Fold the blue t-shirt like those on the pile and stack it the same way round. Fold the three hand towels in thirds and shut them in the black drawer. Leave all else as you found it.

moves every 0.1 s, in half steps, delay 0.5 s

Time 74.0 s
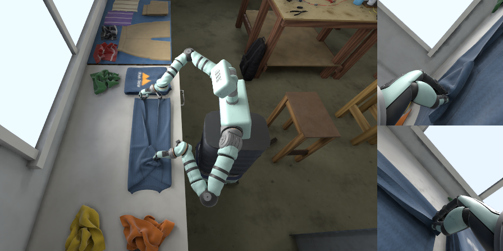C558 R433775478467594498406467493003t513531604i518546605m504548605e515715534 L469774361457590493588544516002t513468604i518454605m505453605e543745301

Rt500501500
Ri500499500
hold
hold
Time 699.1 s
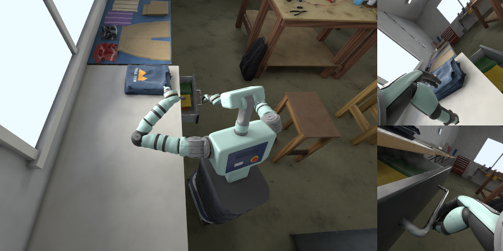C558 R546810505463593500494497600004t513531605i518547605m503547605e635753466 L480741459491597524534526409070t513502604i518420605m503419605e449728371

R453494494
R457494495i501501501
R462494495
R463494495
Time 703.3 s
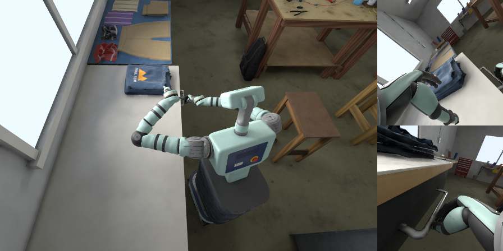C558 R511809502445584500495497600003t513531605i517546604m503547605e607756459 L480741459491597524534526409070t513502604i518420605m503419605e449728371

R542490502i500499500
R542490501i499497499
R540492502
R532492501
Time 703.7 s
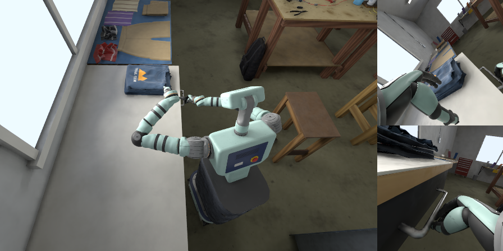C558 R512808502445584500495497600005t513531605i518548606m503547605e607756459 L480741459491597524534526409070t513502604i518420605m503419605e449728371

R517494500
hold
hold
hold
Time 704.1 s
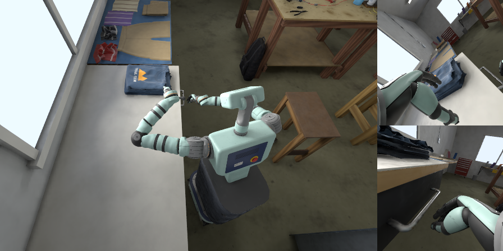C558 R520807503445584500494497600004t513531605i518549606m503547605e618757462 L480741459491597524534526409070t513502604i518420605m503419605e449728371

hold
R504496499
Re497494503
hold
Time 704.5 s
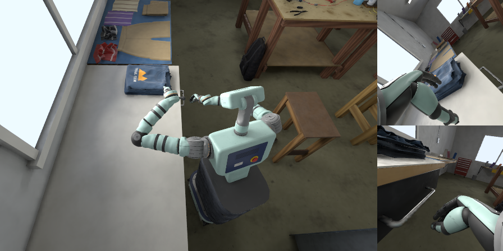C558 R523806503445584499494497600004t513531605i518548606m503547605e620757463 L480741459491597524534526409070t513502604i518420605m503419605e449728370

hold
R519486494501500496500t500499500i499501500m500502500
R536474488505500493500t500493500i499507500m500507500
R546468485505498491500t500488500i500512500m500512500
R550466484504498489500t500484500i500516500m500514500
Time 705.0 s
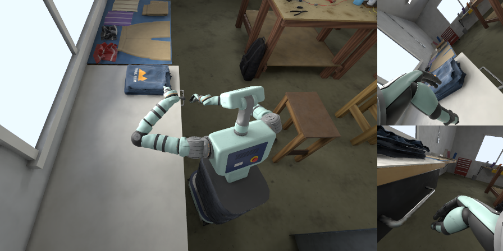C558 R524806503445584499494497600004t513531605i518548606m503547605e621757463 L480741459491597524534526409070t513502604i518420605m503419605e449728371

R550464486504500489500t500482500i500518500m500516500e539476514
R551462489504500489500t500482500i500518500m500518500
R553460489505498487500t500481500i500518500m500519500
R553458489505498487500t500482499i500516499m500519500
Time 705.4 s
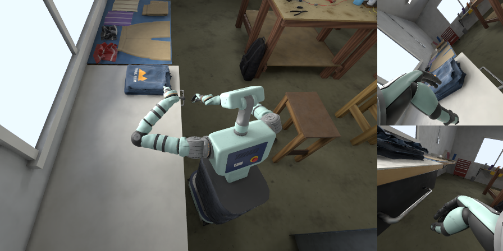C558 R529803502448586501494495600012t513527605i517552606m503552605e624756464 L480741459491597524534526409070t513502604i518420605m503419605e449728371

R554456492505498487500t500488498i500511498
R556454493505498485500
R559454496507498486500
R561452501507496488500e545458506
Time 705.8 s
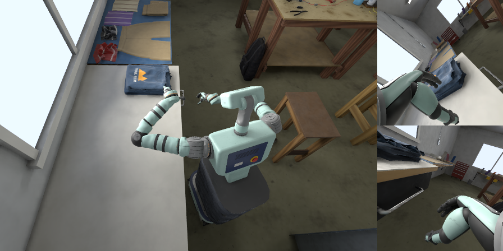C558 R540796499456590504493492599055t513506605i518574606m503573606e634752467 L480741459491597524534526409070t513502604i518420605m503419605e449728371

R560452505507494488500t500499500e545454504
R557450506507494488500
R556450503507494488500
R554450503509492488500
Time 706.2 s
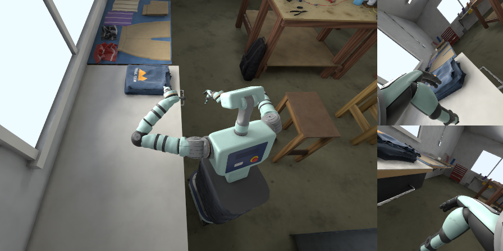C558 R552787498465593508490488599080t513491604i518586605m503588606e643746469 L480741459491597524534526409070t513502604i518420605m503419605e449728371

R552450504509492488500
R552450504506492489500
R552452504506494489500
R551452506506494489500
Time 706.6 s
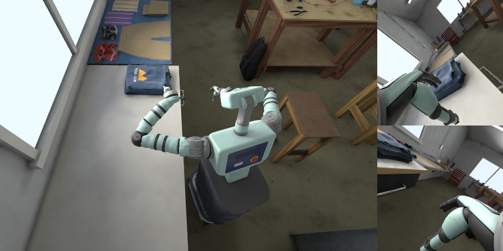C558 R565777499473595512485483597080t513490603i518585605m503588606e654737469 L480741459491597524534526409070t513502604i518420605m503419605e449728371

R550454503506494489500
R547456500506494489500
R544456503507494492500
R540456502505494491500
